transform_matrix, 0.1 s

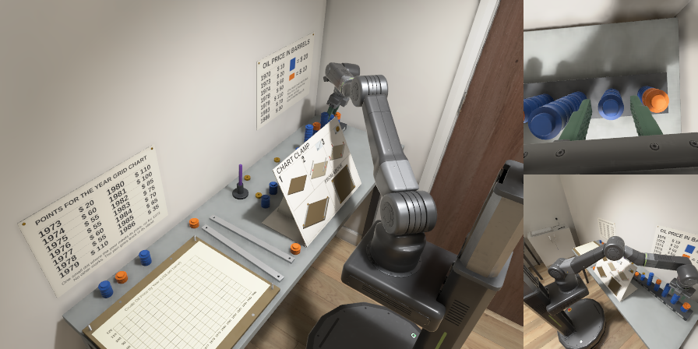R 602 -575 107, 26 0 -97, 1 -100 0, 50. Base. Camera -81 882 1011, 46 -63 -62, -80 -60 1
matrix: 0.966 0.006 0.259 0.602 0.006 -1.000 0.000 -0.575 0.259 0.001 -0.966 0.107; gripper: 0.050
base: 0.000 0.000 0.000

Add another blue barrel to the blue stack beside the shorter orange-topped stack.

matrix: 0.966 0.006 0.258 0.604 0.006 -1.000 0.002 -0.576 0.258 -0.001 -0.966 0.159
